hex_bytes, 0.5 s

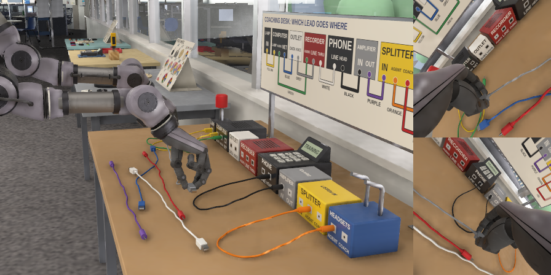R -38 415 1142, 3 99 -16, 94 2 34, 10, tips 14 35 124, 22 60 125, 5 60 126, -12 42 56, -28 39 51. L -140 411 1606, -8 99 13, -97 -5 -22, 10, tips 15 -36 124, 22 -60 126, 5 -61 125, -12 -42 55, -28 -40 51. Base. Camera 1291, 0 26 97, 100 0 0

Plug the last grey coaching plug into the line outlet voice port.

87474679174680D445FFF8008008008008008008008008008008008008008008008668AF7B59017ECC8BFFF800800800800800800800800800800800800800800800800800800
